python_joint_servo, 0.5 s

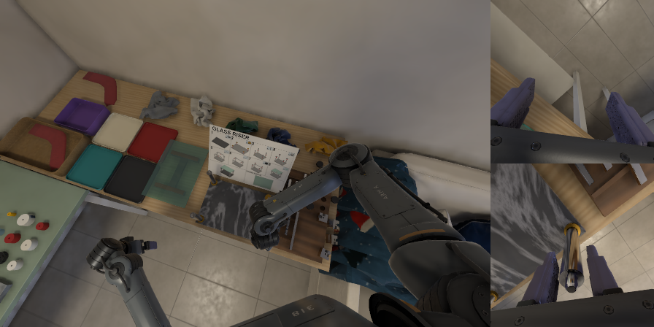R joints 57 21 -116 111 -64 -42 60, 207 -83 152, 0 0 -100, -89 -45 0, 38. L joints -14 -5 23 108 18 -93 -42, 304 395 162, 0 0 -100, 0 100 0, 94. Torso joints 638. Base. Head -17 68. Camera 215 -17 986, 36 -11 -92, -30 -96 0
right.servo_j([0.993, 0.372, -2.021, 1.940, -1.118, -0.738, 1.049])
right.gripper.move(0.038)
left.servo_j([-0.243, -0.089, 0.407, 1.877, 0.316, -1.621, -0.731])
left.gripper.move(0.094)
torso.move(0.638)
base.move(0.000, 0.000, 0.000)
head.move(-0.301, 1.179)

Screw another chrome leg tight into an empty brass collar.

right.servo_j([1.152, 0.265, -2.219, 1.958, -0.983, -0.652, 0.039])
left.servo_j([-0.243, -0.089, 0.406, 1.879, 0.316, -1.623, -0.730])
torso.move(0.637)
